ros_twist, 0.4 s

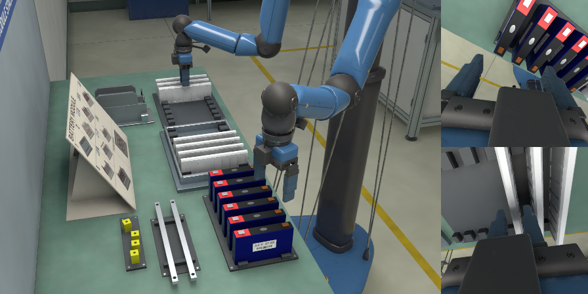R 312 -480 81, 0 0 -100, -35 -94 0, 28. L 574 359 198, 0 0 -100, 0 -100 0, 94. Base. Camera 1218 1067 895, -48 -70 -53, -82 57 0

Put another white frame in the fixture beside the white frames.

right_twist: {linear: {x: 0.000, y: -0.001, z: -0.079}, angular: {x: 0.00, y: 0.01, z: 0.00}}
right_gripper: {position: 0.028}
left_twist: {linear: {x: 0.000, y: 0.000, z: 0.000}, angular: {x: 0.00, y: 0.00, z: 0.00}}
left_gripper: {position: 0.094}
cmd_vel: {linear: {x: 0.000, y: 0.000}, angular: {z: 0.000}}
